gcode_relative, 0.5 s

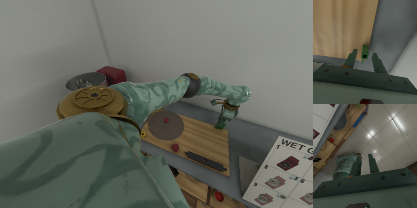R 498 -361 145, 0 0 -100, 10 -100 0, 22. L 631 271 78, 0 0 -100, 81 59 0, 45. Base. Head 64 43. Camera 110 74 599, 32 66 -68, 90 -44 0

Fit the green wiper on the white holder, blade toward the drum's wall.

T2 G91 G1 X-0.8 Y0.4 Z-11.6
